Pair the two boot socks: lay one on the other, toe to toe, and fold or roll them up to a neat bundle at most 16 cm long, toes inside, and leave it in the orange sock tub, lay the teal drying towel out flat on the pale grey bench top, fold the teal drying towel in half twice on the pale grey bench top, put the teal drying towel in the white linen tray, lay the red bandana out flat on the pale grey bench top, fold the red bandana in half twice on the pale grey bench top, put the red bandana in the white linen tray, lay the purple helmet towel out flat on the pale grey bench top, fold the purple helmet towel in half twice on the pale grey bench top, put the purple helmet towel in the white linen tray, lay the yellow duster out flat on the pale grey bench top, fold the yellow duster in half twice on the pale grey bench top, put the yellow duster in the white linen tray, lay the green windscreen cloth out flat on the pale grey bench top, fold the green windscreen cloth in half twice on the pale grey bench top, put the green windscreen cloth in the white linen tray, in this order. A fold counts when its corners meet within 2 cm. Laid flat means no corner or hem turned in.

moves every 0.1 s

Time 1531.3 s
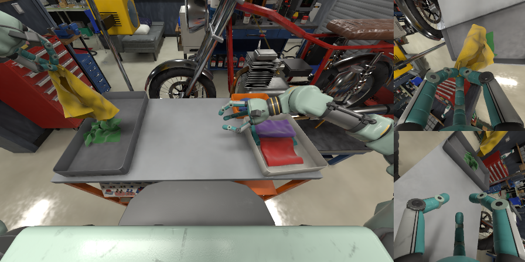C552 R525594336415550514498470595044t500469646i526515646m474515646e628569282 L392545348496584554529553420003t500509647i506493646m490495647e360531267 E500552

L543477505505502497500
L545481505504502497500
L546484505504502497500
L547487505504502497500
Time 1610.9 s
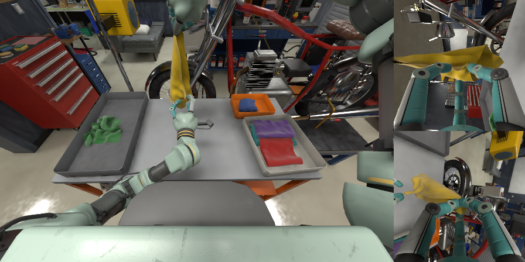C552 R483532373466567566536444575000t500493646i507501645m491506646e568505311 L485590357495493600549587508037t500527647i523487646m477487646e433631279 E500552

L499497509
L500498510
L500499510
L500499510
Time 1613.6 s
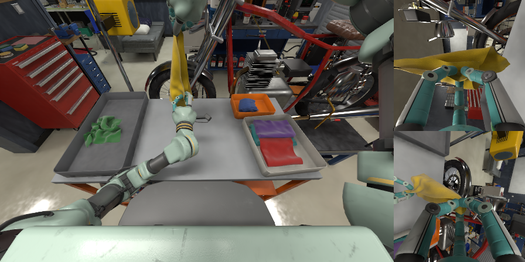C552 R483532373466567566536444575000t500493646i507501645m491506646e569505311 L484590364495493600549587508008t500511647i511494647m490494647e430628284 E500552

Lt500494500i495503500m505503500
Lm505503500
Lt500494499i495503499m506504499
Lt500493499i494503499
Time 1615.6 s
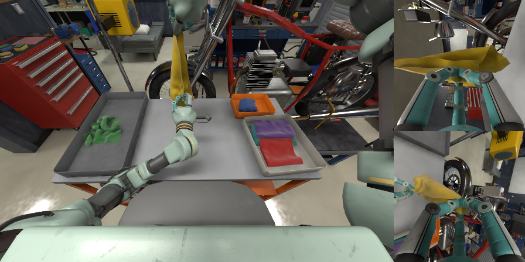C552 R483532373466567566536444575000t500493646i507501645m491506646e569505311 L484590364495493600549587508001t500506646i507497645m491493648e430628284 E500552

hold
hold
hold
hold
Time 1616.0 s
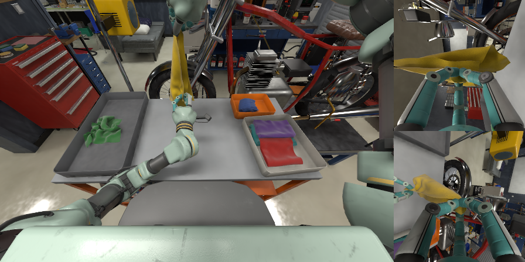C552 R483532373466567566536444575000t500493646i507501645m491506646e569505311 L484590364495493600549587508000t500506646i506497645m491493647e430628284 E500552

hold
hold
hold
hold
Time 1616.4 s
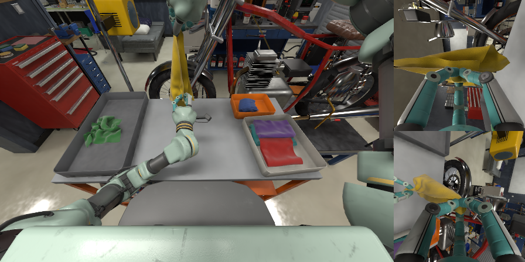C552 R483532373466567566536444575000t500493646i507501645m491506646e569505311 L484590364495493600549587508000t500507646i506497645m491494647e430628284 E500552

hold
hold
hold
hold
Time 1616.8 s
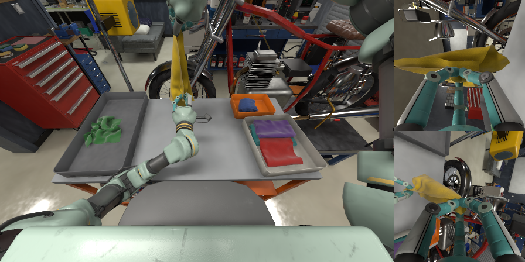C552 R483532373466567566536444575000t500493646i507501645m491506646e569505311 L484590364495493600549587508001t500507646i506497645m491494647e430628284 E500552

hold
hold
hold
hold
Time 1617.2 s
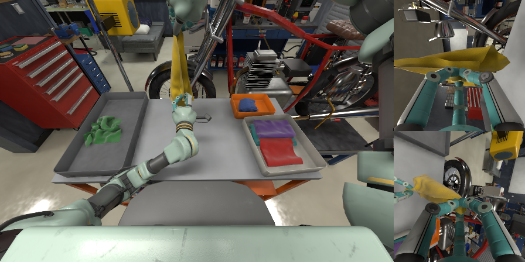C552 R483532373466567566536444575000t500493646i507501645m491506646e569505311 L484590364495493600549587508001t500507646i507497645m491494647e430628284 E500552

hold
hold
hold
hold
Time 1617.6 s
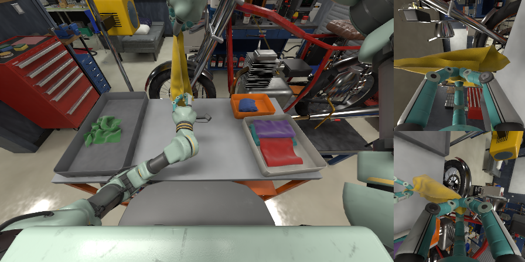C552 R483532373466567566536444575000t500493646i507501645m491506646e569505311 L484590364495493600549587508001t500507646i507497645m491494647e430628284 E500552

hold
hold
hold
hold
hold
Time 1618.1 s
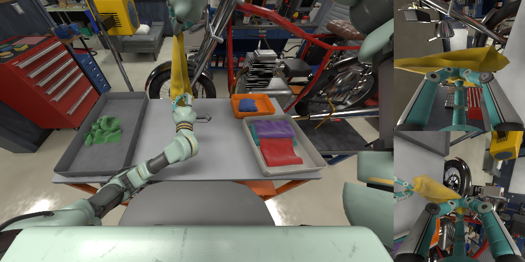C552 R483532373466567566536444575000t500493646i507501645m491506646e569505311 L484590364495493600549587508001t500507646i507497645m491494647e430628284 E500552

hold
hold
hold
hold
hold
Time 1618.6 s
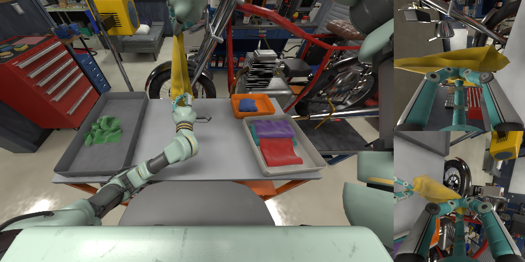C552 R483532373466567566536444575000t500493646i507501645m491506646e569505311 L484590364495493600549587508001t500507646i507497645m491494647e430628284 E500552

hold
hold
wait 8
R501499498501499499500 L497498497501504500500
R502500497502497498500 L494498495501508500500
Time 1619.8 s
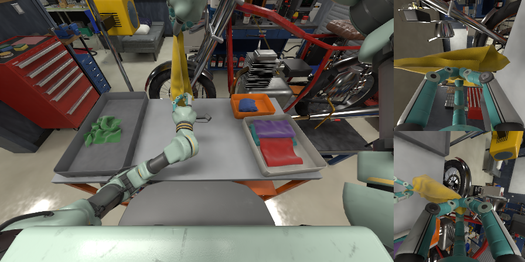C552 R483532373466567566536444575000t500493646i507501645m491506646e569505311 L484590364495493600549587508001t500507646i507496645m491494647e430628284 E500552

R504501496503495496500 L489497494501515500500
R504502495504494494500 L487496493500520500500
R504502495504494493500 L484495493500523500500
R505503495505493493500 L484495492500524500500
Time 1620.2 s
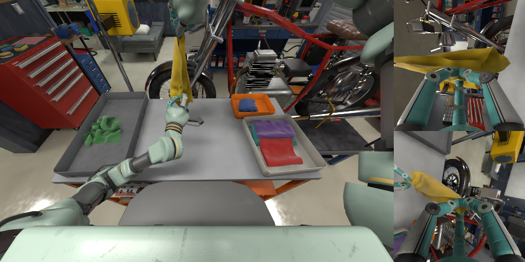C552 R485532373465566566529440575000t500493646i507501645m491506646e570506311 L481589363511492599550587501001t500507646i507497645m491494647e412622285 E500552

R506504495505493493500 L484496493500524500500
R508504495505493493500 L484496493500524500500
R509503495505493493500 L485496495500525500500
R509504495504493493500 L485495495500525500500
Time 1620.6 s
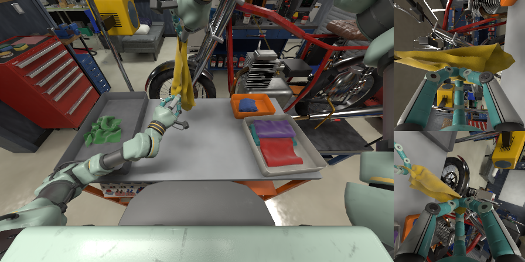C552 R487534371465565567517434573000t500493646i507501645m491506646e574507311 L477588361540492591548587487001t500507646i507497645m491494647e390609282 E500552

R509504495505492493500 L484495496500525500500
R510505495505492492500 L484495496501524499500e460463485
R511506495506491492500 L483495496501524499500e468471484
R511508494506491491500 L484496495502525498500e478483483
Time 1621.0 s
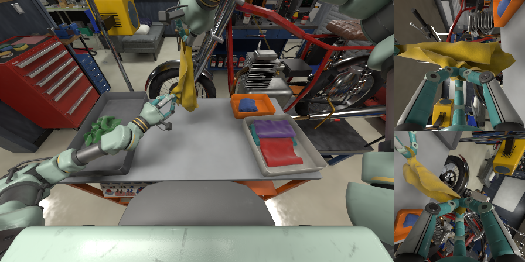C552 R490536370465565568504429570000t500493646i507501645m491506647e577509311 L472587360563491577544586475001t500507646i507497645m491494646e376597277 E500552

R512508495506491491500 L484496495502525498500
R513508495506491491500 L485498495501525499500
R514508495506491491500 L486499496501525499500
R514508496506491492500 L487498497501525499500e516524499
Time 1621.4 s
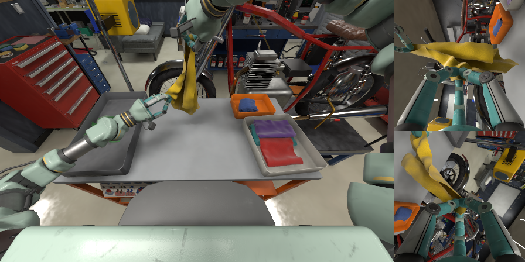C552 R494539369464564568490425565000t500493646i507501645m491506647e582511311 L467586359581489557537586465001t500507646i507497645m491494646e373598272 E500552

R514507497506491491500 L490496498502524499500e521522508
R515506498505491491500 L493494498503522500500e520515515
R515505499506491491500 L497491498504514507500e510500516
R516504499506491492500 L499488498505506514500e497485515
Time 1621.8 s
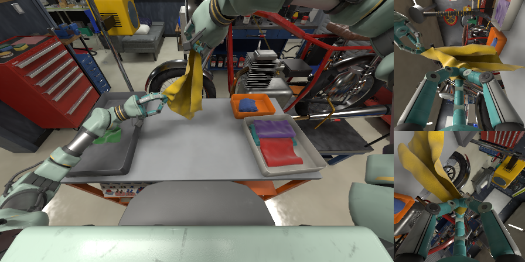C552 R498542369464563569476422558000t500493646i507501645m491506647e586514310 L464585358593487536528587459001t500507646i507497645m491494646e379603274 E500552

R517504500506491492500 L500484499506499520500e486469513
R518504500506491491500 L500480499507497522500
R520505502506491491500 L500476501508496523500
R521505502506491491500 L500474503508495523500
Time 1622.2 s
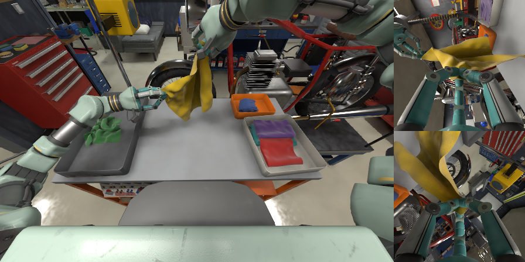C552 R502543369463562569464422551000t500493646i507501645m491506647e591518309 L464581358593504536510593464001t500507646i507497645m491494646e373592278 E500552

R522506503506491492500 L500472504507495523500
R521505502506491492500 L500471505507495523500
R520504502506491491500 L500470505507495523500
R519503502506491491500 L500470505508495523500
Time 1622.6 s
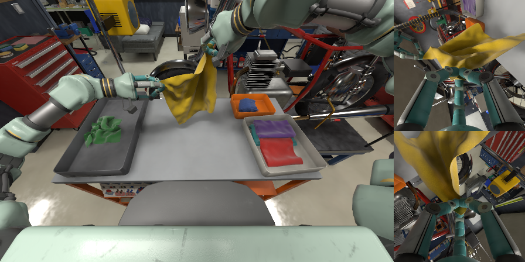C552 R510546371462561569450423540000t500493646i507502645m491506647e598522308 L464572360587526543485595473001t500507646i507497645m491494646e369576283 E500552

R517502501506491491500 L500472506508495522500
R515502501506492492500 L500473506508495522500
R513501501506492492500 L501475508509495522500
R512501502506492491500 L501474509509495522500
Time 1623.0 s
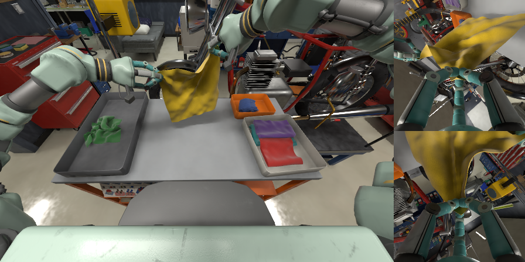C552 R514547372461560570441426531000t500493646i507502645m491506647e602524306 L463565363577540549465592480001t500507646i507497645m491494646e370564288 E500552

R511501502506491491500 L502475510510496522500
R510501503506491491500 L503474511510496522500
R510501503506491492500 L504475513510496522500
R509501504506491492500 L505475515510495522500
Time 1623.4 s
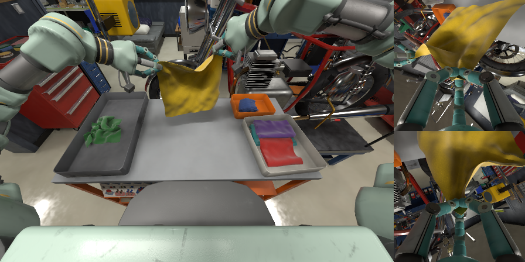C552 R518547373460559570430431518000t500493646i507502645m491506647e604527305 L463557367561553559442581488001t500507646i507497645m491495646e374554295 E500552

R508500504506491492500 L505476516511495522500
R507500504506492492500 L504476517510495521500
R505499503505493493500 L504479514509496518500
R503499502504495494500 L503483511507497513500
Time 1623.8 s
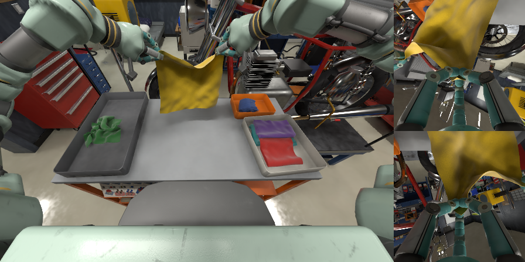C552 R520548375458559570423437507000t500493646i507502645m491506647e606529304 L464549373545558568425566493001t500507646i507497645m491495646e381545302 E500552

L502489505504498508500
L501494502502499504500
hold
hold
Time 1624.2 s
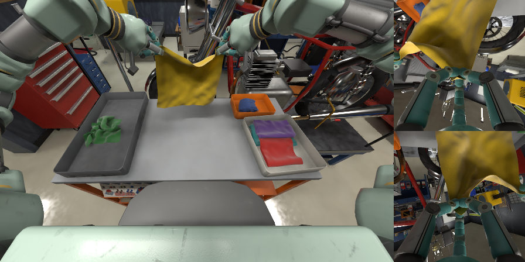C552 R520548375459559570421439504000t500493646i507502645m491506647e606529304 L464547375540558571421561494001t500507646i507497645m491495646e384542304 E500552

hold
hold
hold
hold
